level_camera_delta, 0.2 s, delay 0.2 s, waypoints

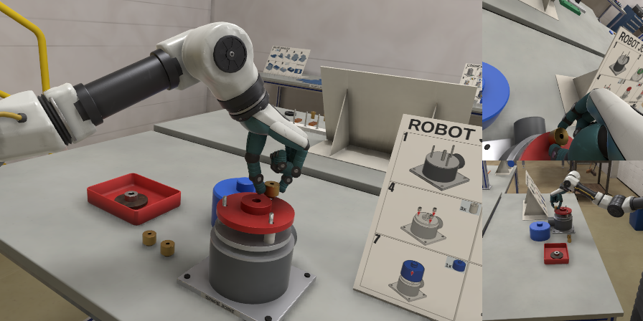R 65 233 556, 0 100 0, 93 0 37, 10, tips 15 30 124, 15 65 125, 7 44 69, -10 40 61, -21 39 55. Base. Camera 387, 3 33 94, 100 -8 0

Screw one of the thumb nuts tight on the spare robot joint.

R500501501500563500490t501509498i502488497m500500495r500501497l500501497 B500500500
